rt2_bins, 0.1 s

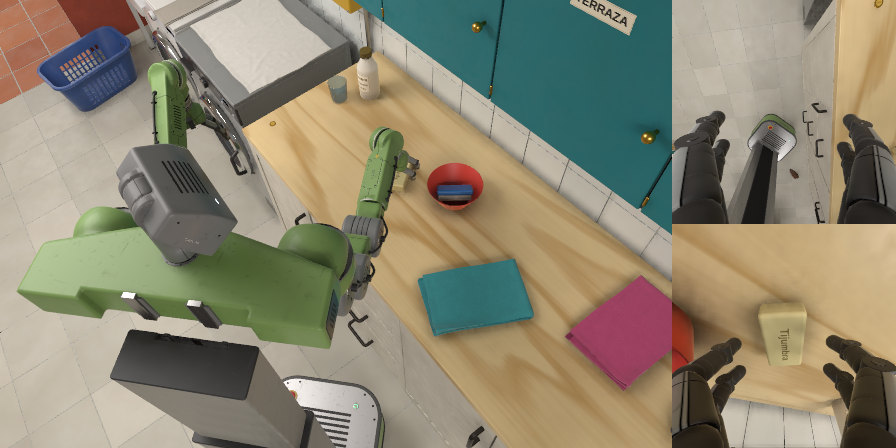R 731 -239 71, 38 -4 -92, 15 99 2, 94, tips 18 -55 147, 18 55 147, -18 55 147, -18 -55 147. L 605 315 296, 0 0 -100, 60 -80 0, 126, tips 18 74 147, 18 -74 147, -18 -74 147, -18 74 147. Camera -333 -422 1395, 52 21 -83, 18 -97 -14

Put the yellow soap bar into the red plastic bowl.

0 130 127 123 128 128 128 75 128 131 128 128 125 128 128 125 128 128 131 128 128 128 128 128 128 128 0 128 128 128 128 128 128 128 128 128 128 128 128
